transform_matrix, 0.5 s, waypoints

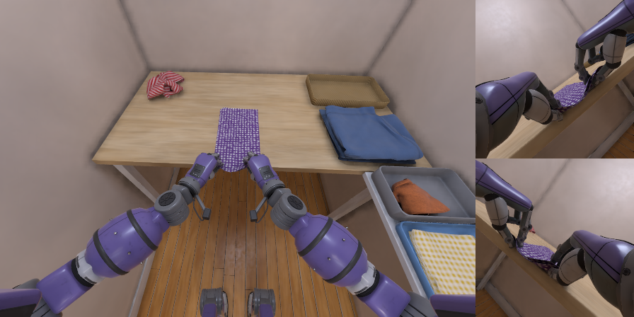R 480 -38 818, 61 23 -75, 71 26 66, 0, tips 16 43 122, 23 57 124, 6 57 124, -10 43 56. L 485 70 815, 60 -26 -76, -69 30 -66, 0, tips 16 -38 126, 25 -50 126, 8 -52 127, -10 -42 57. Base. Head 0 54. Camera 154 0 1317, 58 0 -81, 0 -100 0
right matrix: -0.351 0.706 0.615 0.480 0.936 0.265 0.231 -0.038 0.000 0.657 -0.754 0.818; gripper: 0.000; thumb: 0.016 0.043 0.122; index: 0.023 0.057 0.124; middle: 0.006 0.057 0.124; ring: -0.010 0.043 0.056
left matrix: -0.398 -0.693 0.601 0.485 -0.917 0.301 -0.261 0.070 0.000 -0.655 -0.756 0.815; gripper: 0.000; thumb: 0.016 -0.038 0.126; index: 0.025 -0.050 0.126; middle: 0.008 -0.052 0.127; ring: -0.010 -0.042 0.057
base: 0.000 0.000 0.000
head: 0.001 0.951

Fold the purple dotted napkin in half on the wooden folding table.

right matrix: -0.351 0.712 0.608 0.487 0.936 0.265 0.231 -0.038 0.004 0.651 -0.759 0.829; thumb: 0.017 0.052 0.118; index: 0.022 0.052 0.123; middle: 0.006 0.053 0.121; ring: -0.010 0.042 0.056
left matrix: -0.390 -0.702 0.597 0.492 -0.921 0.294 -0.255 0.070 0.003 -0.649 -0.761 0.825; thumb: 0.017 -0.061 0.117; index: 0.021 -0.040 0.122; middle: 0.006 -0.041 0.121; ring: -0.010 -0.043 0.055
